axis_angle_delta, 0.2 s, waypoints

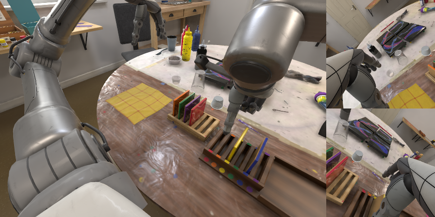R 448 151 138, 0 0 -100, 100 5 0, 74, tips 9 -10 133, 17 112 134, 7 47 80, -11 43 71. L 444 507 263, 0 0 -100, -100 0 0, 104, tips 9 10 133, 25 -112 135, 7 -113 135, -11 -113 131. Base. Head 48 40. Camera 110 66 414, 51 56 -65, 74 -67 0

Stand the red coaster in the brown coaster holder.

right position: 0.4 2.5 0.0; rotation: 0.83 -0.55 0.12 0.3; gripper: 7.4; thumb: 0.0 0.1 0.0; index: 0.0 0.0 0.0; middle: 0.0 0.0 0.0; ring: 0.0 0.0 0.0
left position: 0.0 0.0 0.0; rotation: -0.97 -0.19 -0.12 0.1
base: 0.0 0.0 0.0
